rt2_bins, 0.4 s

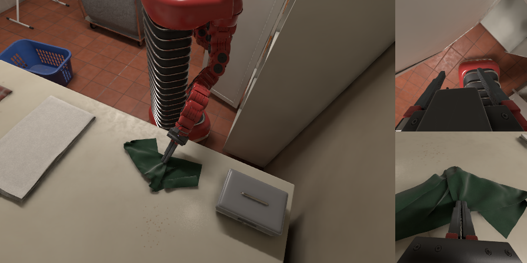R -348 -675 916, -61 -39 -68, -54 84 0, 2. L 407 169 697, 0 0 -100, 0 -100 0, 80. Camera -451 -1032 1750, 29 45 -84, 92 -38 12

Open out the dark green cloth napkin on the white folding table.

0 123 129 145 123 131 128 246 128 128 128 128 128 128 0
